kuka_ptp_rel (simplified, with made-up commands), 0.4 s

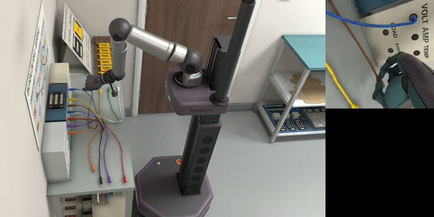R joints 13 70 -20 106 -13 -49 -19, 525 -262 45, 19 -52 -83, 98 20 9, 1, tips 18 35 106, 19 58 107, 7 45 62, -10 43 56, -22 42 51. Torso joints 858. Base. Camera 494 1208 1295, -20 -70 -68, -98 17 11

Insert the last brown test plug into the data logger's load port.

PTP_REL {A1 7.83, A2 0.11, A3 -2.95, A4 2.96, A5 -22.17, A6 -15.41, A7 0.77}
GRIP(0.0)
SET_thumb({thumb_x 0.2, thumb_y 1.9, thumb_z -1.0})
